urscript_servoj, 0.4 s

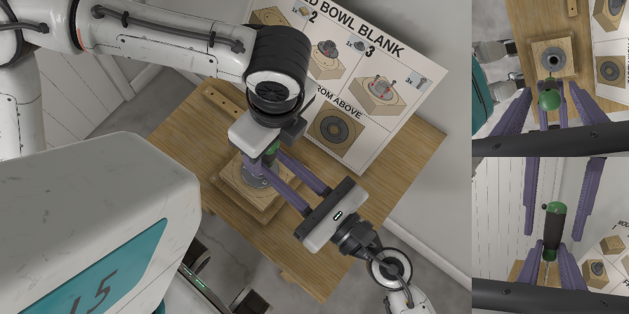R joints 68 60 -76 126 -25 21 -76, 379 19 1019, 9 100 -4, 100 -9 0, 27. L joints 146 11 -117 90 146 -83 150, 380 20 1055, 0 0 -100, 100 -3 0, 69. Torso joints 257. Base. Camera 196 -101 1641, 23 25 -94, 65 -76 -5
servoj([1.1865, 1.0487, -1.3179, 2.2060, -0.4408, 0.3651, -1.3318]) # right
rq_move(201) # right
servoj([2.5523, 0.1839, -2.0413, 1.5714, 2.5396, -1.4521, 2.6250]) # left
rq_move(118) # left
set_torso([0.257])
set_base([0.000, 0.000, 0.0000])

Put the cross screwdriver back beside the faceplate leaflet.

servoj([1.1832, 1.1050, -1.2899, 2.2040, -0.4320, 0.4429, -1.3446]) # right
rq_move(220) # right
servoj([2.5589, 0.2154, -2.0449, 1.5958, 2.5312, -1.4562, 2.6196]) # left
rq_move(115) # left
set_base([0.000, 0.000, 0.0003])
